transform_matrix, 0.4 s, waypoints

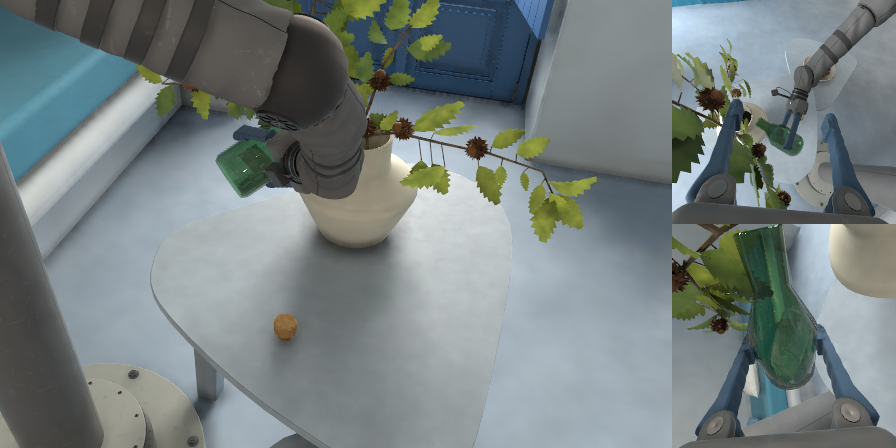R 455 27 694, -11 88 -46, 40 -38 -83, 88. L 480 55 976, 26 -72 -65, -94 -33 0, 124. Camera 137 -844 1318, 37 67 -64, 89 -45 4
right matrix: 0.912 0.396 -0.111 0.455 0.274 -0.384 0.882 0.027 0.306 -0.834 -0.459 0.694; gripper: 0.088
left matrix: 0.213 -0.943 0.255 0.480 -0.615 -0.333 -0.715 0.055 0.759 -0.004 -0.651 0.976; gripper: 0.124

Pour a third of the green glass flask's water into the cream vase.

right matrix: 0.947 0.267 -0.180 0.489 0.276 -0.386 0.880 0.025 0.166 -0.883 -0.440 0.698; gripper: 0.079
left matrix: 0.213 -0.943 0.255 0.479 -0.615 -0.333 -0.715 0.055 0.759 -0.004 -0.651 0.976
